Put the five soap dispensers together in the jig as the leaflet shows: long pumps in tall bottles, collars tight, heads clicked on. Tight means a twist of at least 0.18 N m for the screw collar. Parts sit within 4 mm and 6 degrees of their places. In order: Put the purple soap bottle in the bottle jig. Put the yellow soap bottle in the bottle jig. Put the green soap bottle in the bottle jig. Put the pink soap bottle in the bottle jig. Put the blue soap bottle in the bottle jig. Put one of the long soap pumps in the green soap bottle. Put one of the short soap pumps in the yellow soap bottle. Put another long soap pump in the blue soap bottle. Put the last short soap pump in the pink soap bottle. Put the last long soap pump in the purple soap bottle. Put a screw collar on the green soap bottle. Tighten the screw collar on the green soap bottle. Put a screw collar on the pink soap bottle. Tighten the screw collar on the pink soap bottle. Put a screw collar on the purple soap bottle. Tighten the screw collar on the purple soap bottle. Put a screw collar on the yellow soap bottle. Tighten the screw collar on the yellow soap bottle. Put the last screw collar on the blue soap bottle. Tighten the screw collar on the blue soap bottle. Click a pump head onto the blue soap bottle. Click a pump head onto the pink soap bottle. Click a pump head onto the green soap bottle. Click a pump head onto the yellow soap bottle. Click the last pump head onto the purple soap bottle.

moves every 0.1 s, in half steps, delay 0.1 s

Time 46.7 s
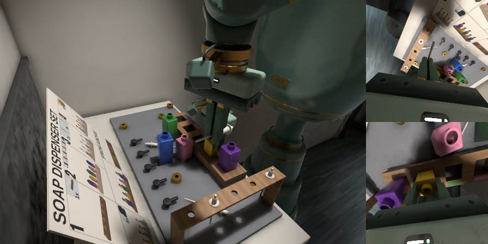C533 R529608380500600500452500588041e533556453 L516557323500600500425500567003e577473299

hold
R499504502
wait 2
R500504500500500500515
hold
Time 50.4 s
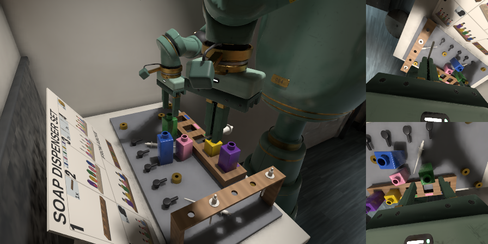C533 R492591405500600500446500584056e520547471 L516558323500600500425500567003e577473299

R500524500500498500500
R500534500
R500538500500498500500
R500538500500498500500
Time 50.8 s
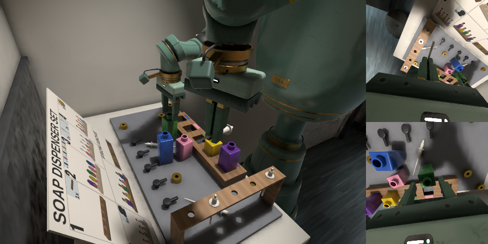C533 R492597404500600500445500584056e523549470 L516558323500600500425500567003e577473299

R500530500
R500520500499498502500
hold
R500502500
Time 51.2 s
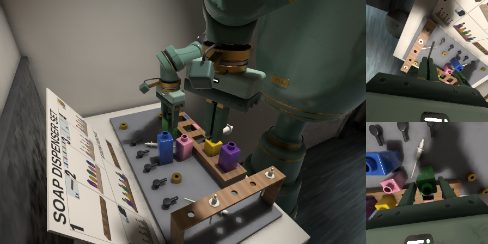C533 R492603405500600500444500583056e524550470 L516558323500600500425500567003e577473299

hold
hold
R500498500500500500460
R502498501500500500460
R502498501500500500460
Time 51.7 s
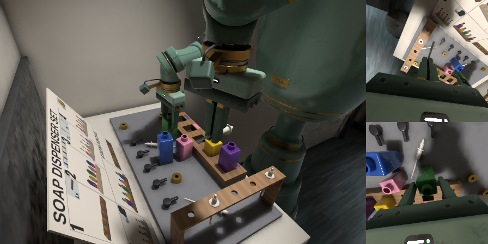C533 R492603404500600500444500583041e524550470 L516558323500600500425500567003e577473299

R500500500500500500490
R500500500500500500490
R501498498500500500490
hold
hold
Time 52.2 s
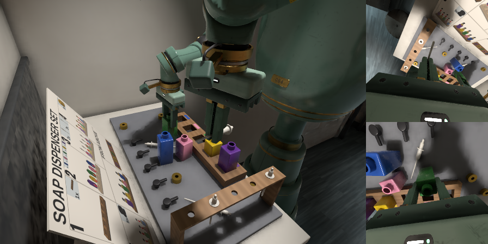C533 R492603404500600500444500583041e524550469 L516558323500600500425500567003e577473299

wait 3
R502490501
R502480501
R503468503
R512462502500502500500
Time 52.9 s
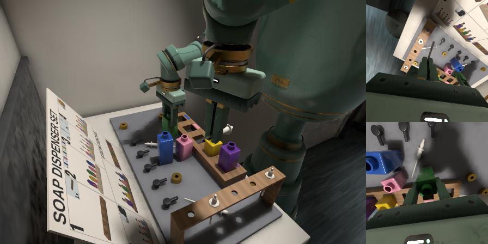C533 R492600405500600500444500583041e523550470 L516558323500600500425500567003e577473299

R533464504500506500500
R556474505501508498500
R573480507501510498500e516510519
R580484502501510498500
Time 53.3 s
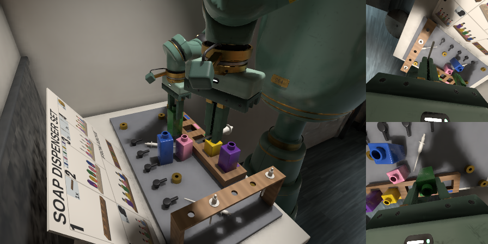C533 R500593405499600500447500585041e525550474 L516558323500600500425500567003e577473299

R577492484501508498500
R568500463498506499500
R555502457
R542502462
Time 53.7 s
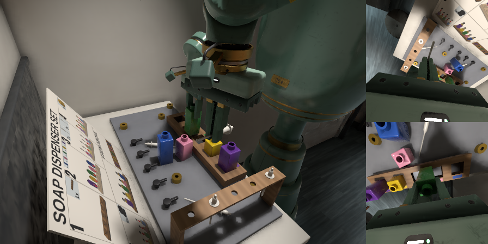C533 R515592401500600500452500588041e527552470 L516558323500600500425500567003e577473299

R526506475501500498500
R513510488e513510485
hold
hold
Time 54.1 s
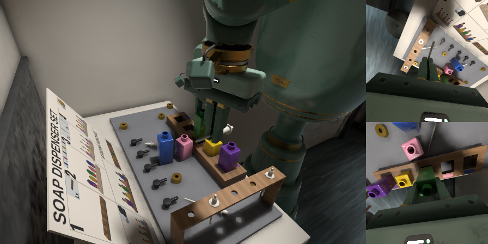C533 R520593396500600500452500588041e529554467 L516558323500600500425500567003e577473299

hold
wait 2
R499500502
R499502502500498500500
R499504502
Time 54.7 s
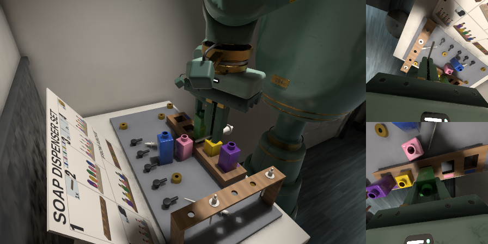C533 R520594396500600500452500588041e529554467 L516558323500600500425500567003e577473299

R500506500
R500508500
R501508498
R501510498
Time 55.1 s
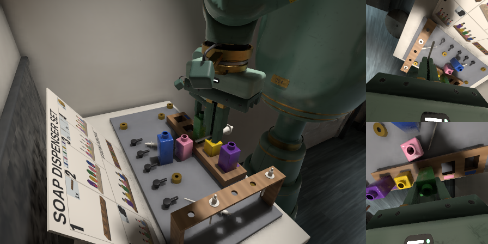C533 R519596396500600500451500587041e530554467 L516558323500600500425500567003e577473299

R502510501
R502508501
R500504500
hold
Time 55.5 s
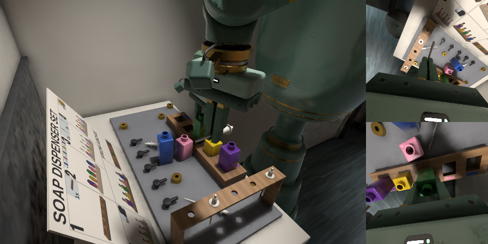C533 R520597396500600500451500587041e531555467 L516558323500600500425500567003e577473299

hold
hold
R502504501
R502508501
R500512500
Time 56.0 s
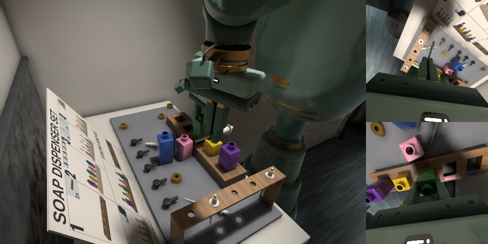C533 R519598396500600500451500587041e531555467 L516558323500600500425500567003e577473299

R500514500
R500514500
R500512500
R500506500499500502500
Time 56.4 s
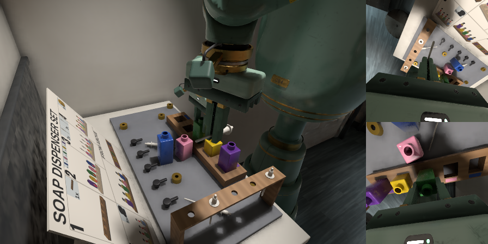C533 R519601396500600500451500587041e532556467 L516557323500600500425500567003e577473299

hold
hold
R499506502500500500515
hold
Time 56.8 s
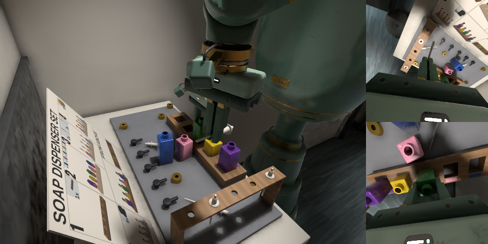C533 R519601396500600500451500587042e532556467 L516558323500600500425500567003e577473299

hold
hold
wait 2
R500490500
R500480500
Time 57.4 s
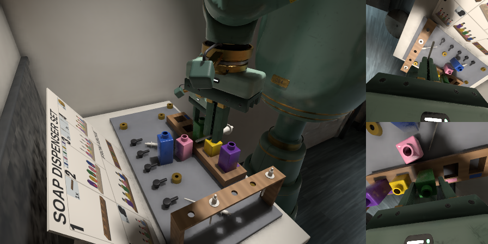C533 R519602396500600500451500587056e532556467 L516558323500600500425500567003e577473299

R500464500
R501452498
R495450493500498500500
R485456484500494500500
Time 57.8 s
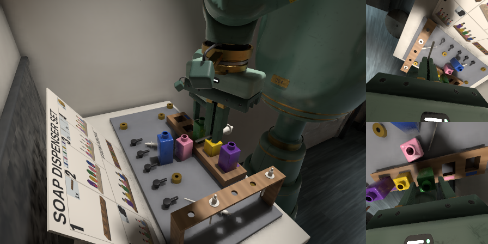C533 R519593396499600500451500587056e528553466 L516557323500600500425500567003e577473299

R465474467501488498500e480486462
R449490452501484498500
R445502448500482500500
R449510452499484502500
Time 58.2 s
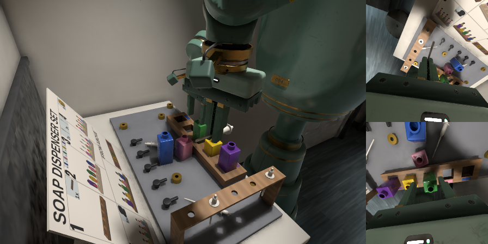C533 R513589390500600500445500583056e525551459 L516557323500600500425500567003e577473299

R469526469499490502500
R488538487
R498538496
R500528500
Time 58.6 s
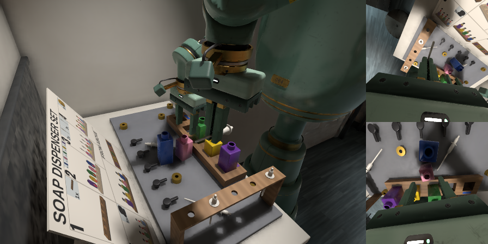C533 R505595383500600500439500579056e525551452 L516558323500600500425500567003e577473299

R500514500
hold
hold
R502500501
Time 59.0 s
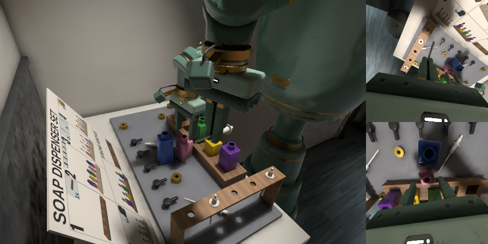C533 R505598382500600500439500579056e526551452 L516558323500600500425500567003e577473299

hold
R502506501
R500514500
R500526500
R500534500500498500500
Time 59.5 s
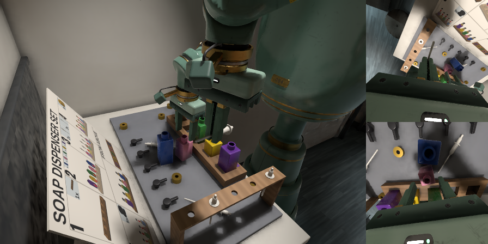C533 R505600383500600500439500579056e527551452 L516558323500600500425500567003e577473299

R502538501
R500536500
R500530500
R500520500
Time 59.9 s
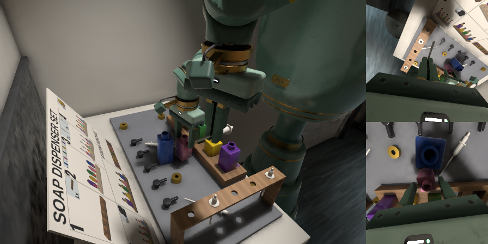C533 R505608382500600500438500578056e528552451 L516558323500600500425500567003e577473299

hold
R502502501
hold
hold
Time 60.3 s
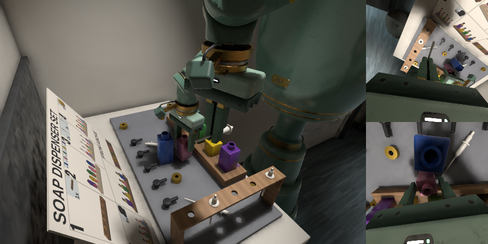C533 R505610382500600500438500578056e529553452 L516558323500600500425500567003e577473299

R500500500500500500460
R500500500500500500460
R500498500500500500460
hold
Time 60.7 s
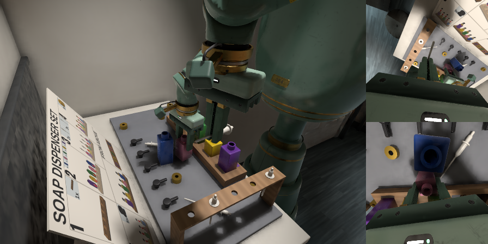C533 R505610383500600500438500578041e528553451 L516558323500600500425500567003e577473299

hold
R502500501
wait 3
R500488500
R500478500
R500464500
R499454504
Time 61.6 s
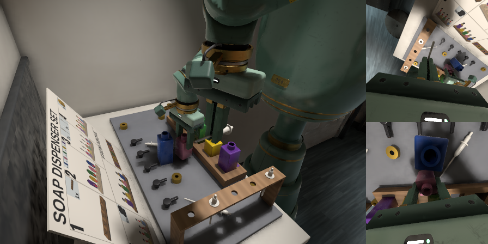C533 R505608383500600500438500578041e528552452 L516558323500600500425500567003e577473299

R493460518500504500500
R485472537501508498500e495502527
R475486560501510498500
R472492576500514500500
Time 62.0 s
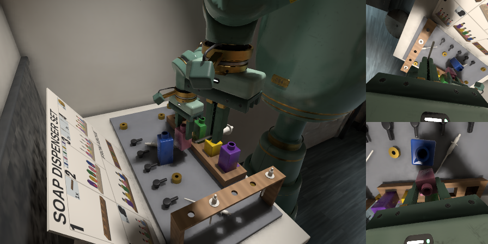C533 R503599388500600500441500581041e526552458 L516558323500600500425500567003e577473299

R481496581500516500500
R497498578500514500500
R523498569501512498500
R545500559501510498500
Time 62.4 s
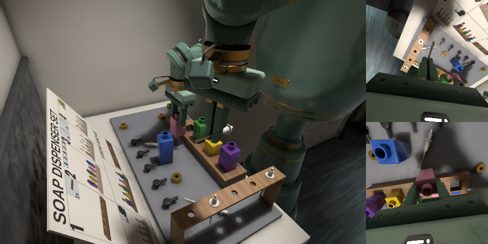C533 R500599404499600499449500586041e527552474 L516558323500600500425500567003e577473299

R553504542
R545506528
R531508513
R516510506
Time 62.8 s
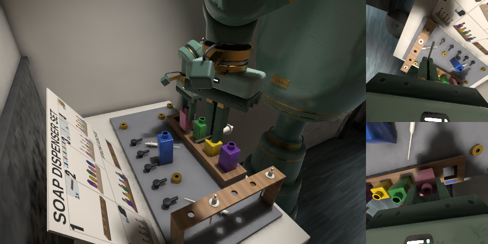C533 R510599412500600500452500588041e531553482 L516557323500600500425500567003e577473299

R506508502
hold
hold
hold
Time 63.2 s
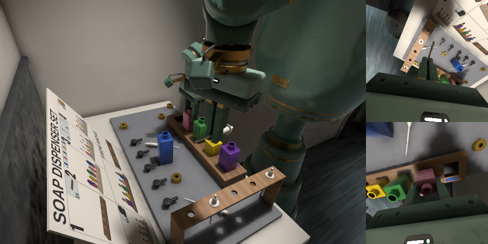C533 R511601413500600500452500588041e532553482 L516558323500600500425500567003e577473299

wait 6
R499500502
R499502502
R500504503
R502506501500498500500
R500508500
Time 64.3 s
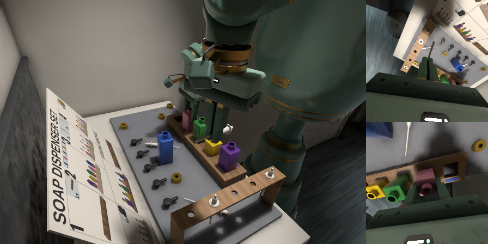C533 R511602413500600500452500588041e532553482 L516558323500600500425500567003e577473299

R501508498
R501506498
R502506501
R502506501
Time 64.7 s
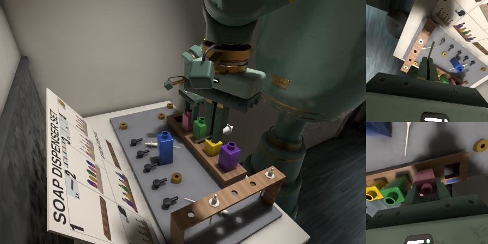C533 R511603413500600500451500587041e533554482 L516558323500600500425500567003e577473299

hold
hold
hold
R500504500
R500510500
